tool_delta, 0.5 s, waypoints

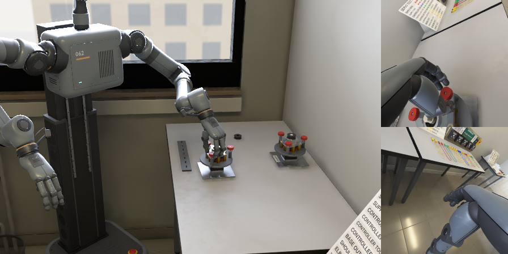R -431 724 1122, 0 100 0, 71 0 -71, 96, tips 17 -13 122, 29 106 123, 6 107 125, -18 107 121. L 95 768 1513, -1 100 1, -66 -2 75, 34, tips 17 -22 124, 26 -72 125, 6 -72 124, -13 -40 67. Base. Camera 883, 1 40 92, 100 -1 0

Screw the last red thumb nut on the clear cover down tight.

R500500500t500500500i500500500 L500499499502499397488t500493500i500507500m500506500r500500501 B500500500
